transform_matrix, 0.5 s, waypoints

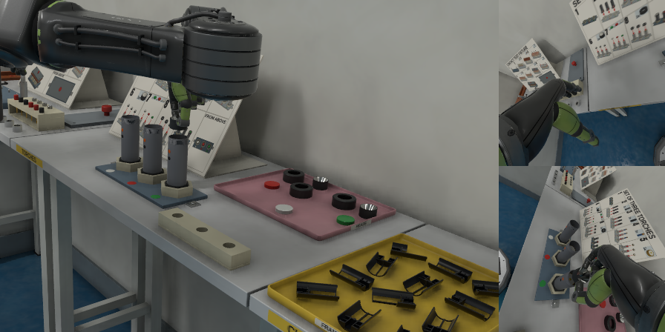R 385 -276 147, 0 0 -100, 71 71 1, 17, tips 17 24 107, 17 67 108, 6 45 63, -10 42 56, -22 42 51. L 390 216 181, 0 -1 -100, -100 0 0, 96, tips 15 12 123, 21 -106 124, 4 -106 125, -13 -107 122, -28 -104 102. Base. Camera -523 -882 422, 85 42 -31, 46 -88 7
right matrix: -0.709 0.705 0.005 0.385 0.705 0.709 0.002 -0.276 -0.002 0.005 -1.000 0.147; gripper: 0.017; thumb: 0.017 0.024 0.107; index: 0.017 0.067 0.108; middle: 0.006 0.045 0.063; ring: -0.010 0.042 0.056; little: -0.022 0.042 0.051
left matrix: 0.000 -1.000 0.002 0.390 -1.000 0.000 -0.006 0.216 0.006 -0.002 -1.000 0.181; gripper: 0.096; thumb: 0.015 0.012 0.123; index: 0.021 -0.106 0.124; middle: 0.004 -0.106 0.125; ring: -0.013 -0.107 0.122; little: -0.028 -0.104 0.102
base: 0.000 0.000 0.000

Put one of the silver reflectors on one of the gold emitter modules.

right matrix: -0.709 0.706 0.007 0.385 0.706 0.709 -0.002 -0.275 -0.006 0.003 -1.000 0.136; gripper: 0.002; thumb: 0.017 0.027 0.105; index: 0.018 0.061 0.106
left matrix: 0.000 -1.000 0.002 0.390 -1.000 0.000 -0.005 0.216 0.005 -0.002 -1.000 0.181
